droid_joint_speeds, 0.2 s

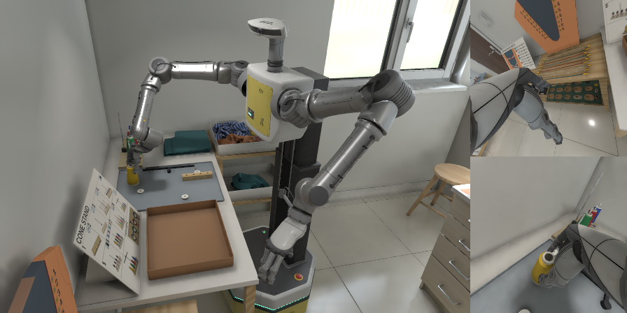R joints 85 47 -113 91 -126 72 -17, 651 -288 93, 33 7 -94, 22 -98 0, 34, tips 13 15 134, 16 84 135, 7 47 80, -11 43 71. L joints 35 122 -77 111 -113 15 -124, 378 619 213, 0 0 -100, -92 -40 0, 104, tips 9 10 133, 25 -112 135, 6 -113 135, -11 -113 131. Torso joints 771. Base. Camera 784 1188 948, -37 -79 -49, -91 42 2

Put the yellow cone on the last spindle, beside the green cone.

[0.00, 0.00, 0.00, 0.00, 0.00, 0.00, 0.00, 0.79, 0.004, 0.030, 0.000, 0.000, -0.017, 0.000, 0.000, 0.000, 0.000, 0.000, 0.000, 0.000, 0.00, 0.00, 0.00, 0.00, 0.00, 0.00, 0.00, 0.00, 0.000, 0.000, 0.000, 0.000, 0.000, 0.000, 0.000, 0.000, 0.000, 0.000, 0.000, 0.000, 0.000, 0.000, 0.000, 0.00]
